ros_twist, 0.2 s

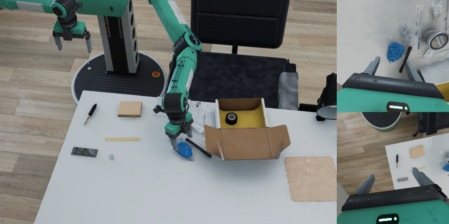R 576 49 335, 0 0 -100, 0 100 0, 110. L 780 499 75, 10 15 -98, -84 55 0, 74. Camera 1870 673 1585, -63 -13 -77, -16 99 -4

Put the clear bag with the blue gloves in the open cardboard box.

right_twist: {linear: {x: 0.000, y: -0.001, z: 0.000}, angular: {x: 0.00, y: 0.00, z: 0.00}}
right_gripper: {position: 0.110}
left_twist: {linear: {x: -0.001, y: -0.005, z: -0.045}, angular: {x: 0.00, y: 0.02, z: 0.00}}
left_gripper: {position: 0.074}
